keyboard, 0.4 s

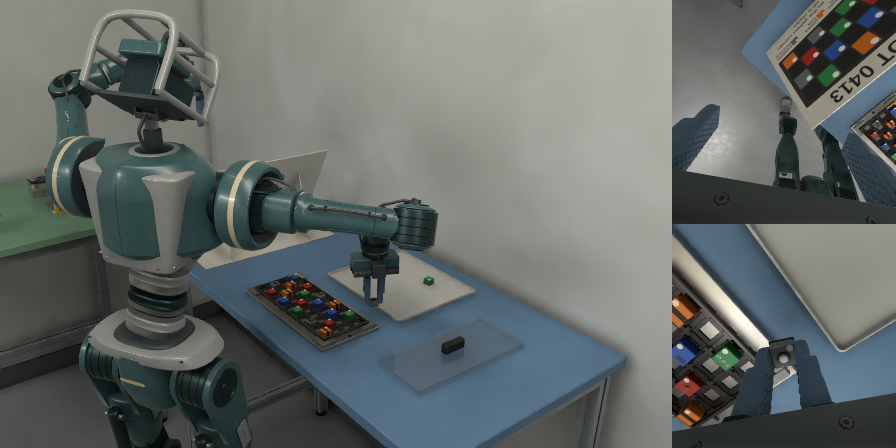R 96 849 1512, 0 100 1, 98 0 20, 20. L -422 502 1889, 0 100 0, 92 0 -39, 110. Base. Camera 910, 0 40 92, 100 0 0

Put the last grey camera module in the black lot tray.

R> a55 f3 s49 q20 x4
